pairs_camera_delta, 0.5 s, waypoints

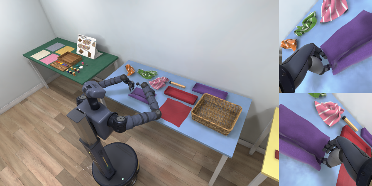R 100 38 1803, -1 82 57, 61 -45 65, 21, tips 15 29 124, 21 65 126, 4 65 125, -13 65 122, -28 67 110. L -89 -38 1911, -1 82 57, -60 45 -66, 10, tips 15 -29 124, 15 -65 125, 6 -43 74, -10 -40 66, -21 -39 59. Base. Camera 1336, -10 -72 -69

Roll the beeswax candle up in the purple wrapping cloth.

R: position x=+0 y=-3 z=-3 rotation rx=+0.2 ry=+0.0 rz=+0.0 grip=+5 thumb thumb_x=+0 thumb_y=-4 thumb_z=+0 index index_x=+0 index_y=+4 index_z=+0 middle middle_x=+0 middle_y=+4 middle_z=+0 ring ring_x=+0 ring_y=+4 ring_z=+0 little little_x=+0 little_y=+4 little_z=+0 | L: position x=-1 y=-4 z=-3 rotation rx=+0.1 ry=+0.0 rz=+0.0 grip=+1 thumb thumb_x=+0 thumb_y=+0 thumb_z=+0 index index_x=-1 index_y=-1 index_z=+0 middle middle_x=+0 middle_y=+0 middle_z=+0 ring ring_x=+0 ring_y=-1 ring_z=+0 little little_x=+0 little_y=+0 little_z=+0 | base forward=+0 left=+0 turn_left=+0.0
